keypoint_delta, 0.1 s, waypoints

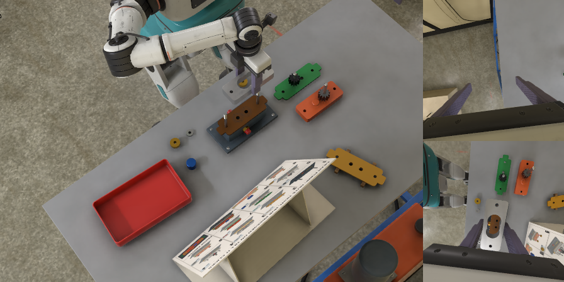R 16 1471 888, 0 100 0, 62 0 -79, 56. L 511 1504 1215, 0 100 0, -76 0 -65, 128. Base. Camera 2562, -5 90 43, 100 6 0

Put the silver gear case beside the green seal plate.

R516500535506500491495499507 L500500500 B500500500
